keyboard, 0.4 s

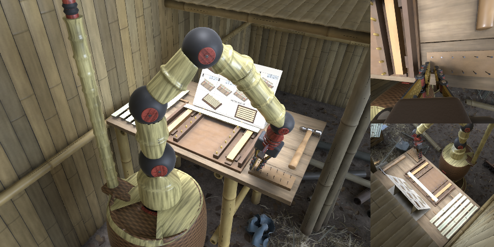R 282 888 870, -15 96 22, 81 25 -53, 11. Base. Camera 1713, -1 61 80, 100 2 0

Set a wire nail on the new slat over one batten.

> a1 f1 x11
